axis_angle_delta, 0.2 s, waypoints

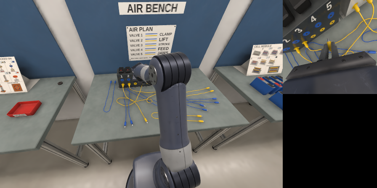R 643 67 126, 47 -16 -87, -31 -95 0, 12. Base. Camera 21 145 657, 69 -8 -72, -11 -99 0

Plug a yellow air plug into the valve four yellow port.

position: 2.8 -0.4 -4.4; rotation: 0.04 -0.04 1.00 11.5; gripper: 0.0
base: 0.0 0.0 0.0
